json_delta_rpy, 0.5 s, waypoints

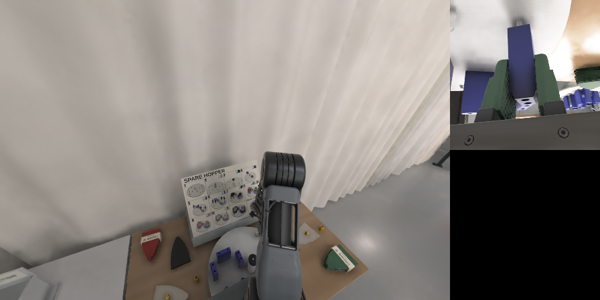R 280 -219 903, -36 -17 -92, 43 -90 0, 22. Base. Camera 22 132 1643, 78 -33 -54, -39 -92 0

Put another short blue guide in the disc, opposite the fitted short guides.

{"arm": {"position": {"x": 0.6, "y": 0.1, "z": -11.4}, "rotation": {"roll": -0.2, "pitch": 0.2, "yaw": 0.4}, "grip": 0.13}, "base": {"forward": 0.2, "left": 0.0, "turn_left": 0.0}}
